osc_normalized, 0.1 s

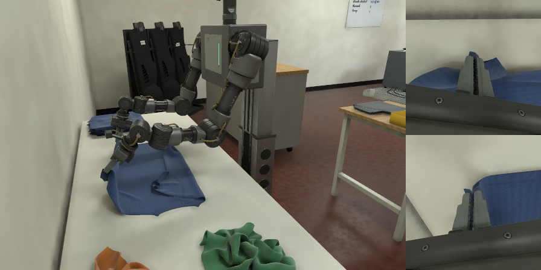R 601 -265 863, 30 0 -95, -95 0 -30, 5. L 664 220 925, 65 -19 -74, -29 -96 0, 3. Base. Camera 627 1281 1446, -30 -88 -36, -94 33 -2

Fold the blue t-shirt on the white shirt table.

[-0.049, -0.004, 0.013, 0.006, -0.044, 0.001, 0.93, -0.113, 0.001, 0.029, 0.000, -0.008, 0.020, 0.90, 0.000, 0.000, 0.000]
